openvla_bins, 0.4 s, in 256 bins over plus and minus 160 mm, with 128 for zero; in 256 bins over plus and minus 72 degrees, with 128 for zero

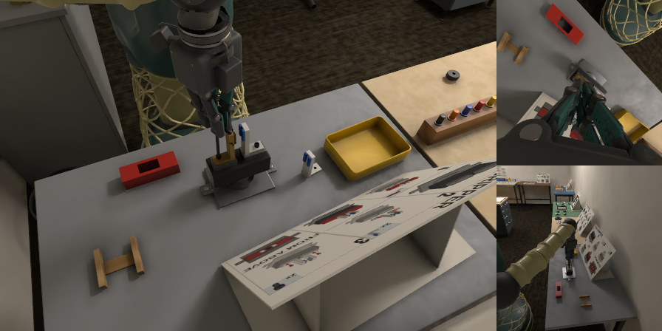R -54 -74 550, 0 58 81, 68 -59 43, 4. Camera 601, 0 -58 -81

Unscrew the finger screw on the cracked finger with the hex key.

128 128 128 128 124 122 100
